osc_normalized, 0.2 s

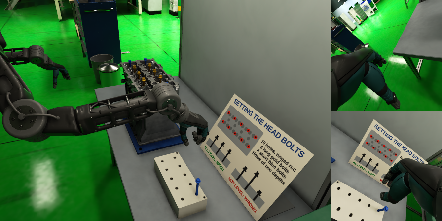R 201 -850 247, 0 0 -100, 64 -77 0, 23, tips 15 28 124, 24 66 125, 6 67 125, -10 40 66. L 576 -4 163, 0 0 -100, -100 0 0, 96, tips 15 12 123, 21 -106 124, 4 -106 125, -13 -107 122. Camera -445 -968 782, 80 26 -54, 31 -95 0

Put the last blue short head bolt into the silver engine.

[-0.192, -0.128, -0.136, 0.000, 0.000, 0.000, 0.51, 0.000, 0.000, 0.000, 0.000, 0.000, 0.000, 0.000, 0.000, 0.000, 0.000, 0.000, 0.000, 0.000, 0.000, 0.000, 0.000, 0.000, 0.000, -1.00, 0.000, 0.000, 0.000, 0.000, 0.000, 0.000, 0.000, 0.000, 0.000, 0.000, 0.000, 0.000]
